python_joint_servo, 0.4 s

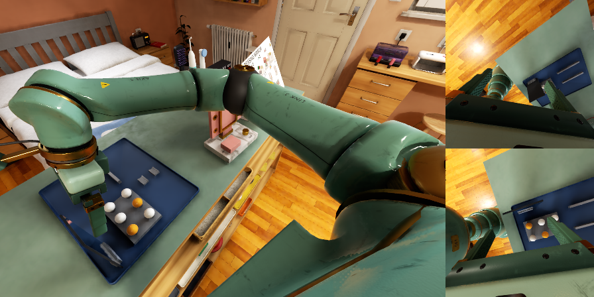R joints 88 10 -80 95 -117 98 -48, 399 77 238, -11 32 -94, 97 22 -4, 110. L joints 130 72 -96 112 -126 144 -134, 370 369 393, 1 0 -100, 87 -50 0, 110. Torso joints 381. Base. Head -36 47. Camera 116 -47 578, 55 -40 -73, -59 -81 0
right.servo_j([1.543, 0.182, -1.398, 1.661, -2.040, 1.704, -0.843])
right.gripper.move(0.110)
left.servo_j([2.265, 1.254, -1.677, 1.947, -2.207, 2.508, -2.333])
left.gripper.move(0.110)
torso.move(0.381)
base.move(0.000, 0.000, 0.000)
head.move(-0.627, 0.821)

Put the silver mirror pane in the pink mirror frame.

right.servo_j([1.544, 0.056, -1.431, 1.515, -2.042, 1.654, -0.947])
left.servo_j([2.265, 1.255, -1.676, 1.947, -2.207, 2.507, -2.333])
